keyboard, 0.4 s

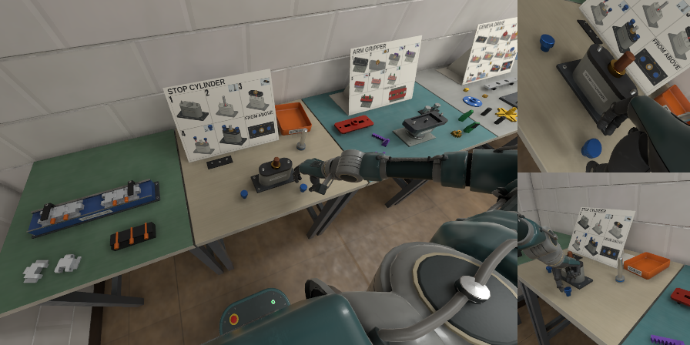R 169 621 382, 1 100 0, -68 1 73, 44, tips 15 17 124, 24 76 125, 6 76 125, -10 39 65, -21 39 59. Base. Head -20 55. Camera 674, 0 82 57, 100 0 0

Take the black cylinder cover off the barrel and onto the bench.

> a20 r47 w11 e30 ring 0 1 1
